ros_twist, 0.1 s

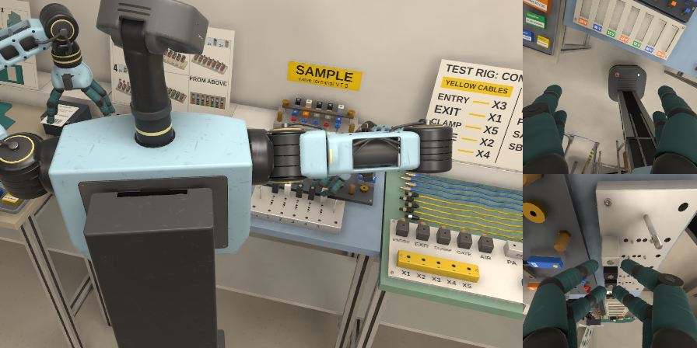R 360 -408 77, 17 47 -87, -94 34 0, 26, tips 18 -21 131, 19 21 131, -19 10 128, -19 -12 128. L 362 203 341, 0 0 -100, 0 -100 0, 112, tips 19 66 131, 19 -66 131, -19 -66 131, -19 66 131. Base. Camera -620 -89 992, 75 -11 -66, -11 -99 4

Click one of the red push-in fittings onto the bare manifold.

right_twist: {linear: {x: 0.050, y: 0.086, z: 0.073}, angular: {x: -0.26, y: 0.04, z: 0.96}}
right_gripper: {position: 0.027}
right_thumb: {thumb_x: 0.000, thumb_y: 0.000, thumb_z: 0.000}
right_index: {index_x: 0.000, index_y: 0.000, index_z: 0.000}
right_middle: {middle_x: 0.000, middle_y: 0.013, middle_z: 0.003}
right_ring: {ring_x: 0.000, ring_y: -0.013, ring_z: 0.003}
left_twist: {linear: {x: 0.000, y: 0.000, z: 0.000}, angular: {x: 0.00, y: 0.00, z: 0.00}}
left_gripper: {position: 0.112}
left_thumb: {thumb_x: 0.000, thumb_y: 0.000, thumb_z: 0.000}
left_index: {index_x: 0.000, index_y: 0.000, index_z: 0.000}
left_middle: {middle_x: 0.000, middle_y: 0.000, middle_z: 0.000}
left_ring: {ring_x: 0.000, ring_y: 0.000, ring_z: 0.000}
cmd_vel: {linear: {x: 0.000, y: 0.000}, angular: {z: 0.00}}
